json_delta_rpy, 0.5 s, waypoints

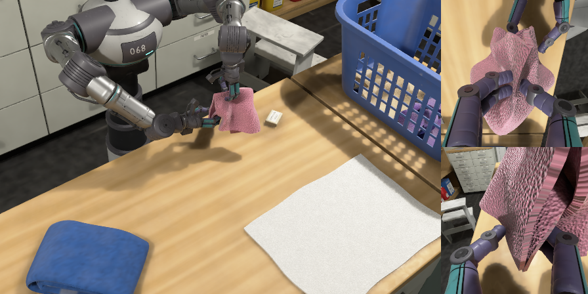R 394 53 97, 5 98 -21, 100 -5 0, 15, tips 0 -14 96, 8 13 97, -8 13 97. L 420 70 171, -1 0 -100, -100 9 1, 3, tips 0 8 94, 8 -6 95, -8 -6 95. Camera 1234 -649 1076, -53 46 -71, 61 79 5

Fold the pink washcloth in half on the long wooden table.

{"right": {"position": {"x": 0.0, "y": -0.1, "z": 0.0}, "rotation": {"roll": 0.0, "pitch": 0.0, "yaw": -0.5}, "grip": 0.00, "thumb": {"thumb_x": 0.0, "thumb_y": 9.5, "thumb_z": 0.4}, "index": {"index_x": 0.0, "index_y": -9.3, "index_z": 0.3}, "middle": {"middle_x": 0.0, "middle_y": -9.0, "middle_z": 0.1}}, "left": {"position": {"x": -0.4, "y": -0.1, "z": 0.5}, "grip": 0.00, "thumb": {"thumb_x": 0.0, "thumb_y": -19.6, "thumb_z": -12.7}, "index": {"index_x": 0.0, "index_y": 14.6, "index_z": -7.8}, "middle": {"middle_x": 0.0, "middle_y": 15.0, "middle_z": -8.4}}}
